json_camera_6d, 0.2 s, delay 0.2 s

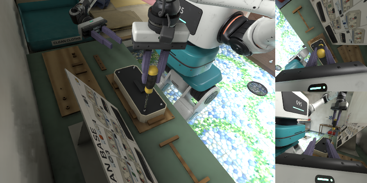R -98 -208 768, 73 59 -35, -67 51 -54, 44. L 40 -40 539, -9 66 74, -99 3 -15, 29. Base. Camera 583, 9 -67 -74
{"right": {"position": [-0.098, -0.208, 0.768], "rotation": [0.140, -0.626, -0.767, -0.666, 0.513, -0.541], "gripper": 0.044}, "left": {"position": [0.040, -0.040, 0.539], "rotation": [0.120, 0.749, -0.651, -0.989, 0.031, -0.147], "gripper": 0.029}, "base": [0.000, 0.000, 0.000]}

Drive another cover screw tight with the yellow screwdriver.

{"right": {"position": [-0.098, -0.208, 0.768], "rotation": [0.141, -0.626, -0.767, -0.667, 0.513, -0.541], "gripper": 0.044}, "left": {"position": [0.040, -0.037, 0.543], "rotation": [0.120, 0.749, -0.651, -0.989, 0.031, -0.147], "gripper": 0.000}, "base": [0.000, 0.000, 0.000]}
